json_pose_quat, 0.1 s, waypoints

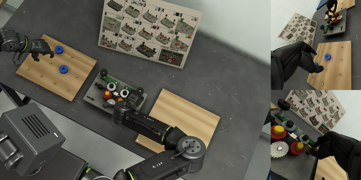R 479 -121 81, 11 -3 -99, 99 0 11, 3, tips 13 29 104, 13 50 105, 5 38 53, -9 36 47, -19 36 43. L 449 277 147, 0 0 -100, -71 70 0, 28, tips 12 -12 104, 12 -67 105, 5 -37 62, -8 -34 55, -18 -33 50. Base. Camera 34 -251 1396, 35 10 -93, 46 -89 8
{"right": {"position": [0.479, -0.121, 0.081], "rotation": [0.049, 0.707, 0.705, 0.028], "gripper": 0.003, "thumb": [0.013, 0.029, 0.104], "index": [0.013, 0.050, 0.105], "middle": [0.005, 0.038, 0.053], "ring": [-0.009, 0.036, 0.047], "little": [-0.019, 0.036, 0.043]}, "left": {"position": [0.449, 0.277, 0.147], "rotation": [0.001, 0.385, -0.923, 0.002], "gripper": 0.028, "thumb": [0.012, -0.012, 0.104], "index": [0.012, -0.067, 0.105], "middle": [0.005, -0.037, 0.062], "ring": [-0.008, -0.034, 0.055], "little": [-0.018, -0.033, 0.050]}, "base": [0.000, 0.000, 0.000]}

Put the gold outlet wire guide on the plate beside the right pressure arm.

{"right": {"position": [0.479, -0.121, 0.073], "rotation": [0.051, 0.707, 0.705, 0.028], "gripper": 0.000, "thumb": [0.014, 0.042, 0.099], "index": [0.015, 0.038, 0.100], "middle": [0.005, 0.037, 0.054], "ring": [-0.008, 0.034, 0.048], "little": [-0.018, 0.036, 0.043]}, "left": {"rotation": [0.000, 0.382, -0.924, 0.000], "thumb": [0.012, -0.011, 0.104], "index": [0.013, -0.067, 0.105], "ring": [-0.008, -0.035, 0.054], "little": [-0.017, -0.033, 0.049]}}
